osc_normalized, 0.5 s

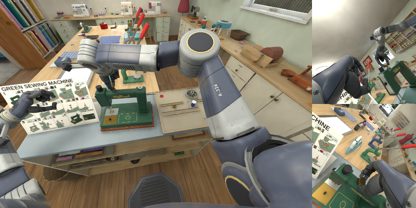R 569 131 271, 0 0 -100, 100 1 0, 17, tips 15 27 124, 24 59 125, 5 59 125, -10 43 56, -22 42 51. L 515 364 273, 46 -79 -41, -23 34 -91, 12, tips 17 -28 106, 17 -66 108, 6 -43 74, -10 -40 66, -21 -39 59. Base. Head -11 50. Camera 110 -13 624, 63 -13 -77, -20 -98 0

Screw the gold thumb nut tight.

[-0.001, 0.000, -0.003, 0.003, -0.004, -0.553, 0.95, -0.006, -0.001, 0.001, 0.002, 0.003, 0.002, 0.003, 0.001, 0.002, 0.000, 0.000, 0.000, 0.000, 0.000, 0.000, 0.000, 0.000, 0.000, 0.000, 0.000, 0.000, 0.75, 0.000, 0.000, 0.000, 0.000, 0.000, 0.000, 0.000, 0.000, 0.000, 0.000, 0.000, 0.000, 0.000, 0.000, 0.000, 0.000, 0.000, 0.000, 0.000, 0.000]
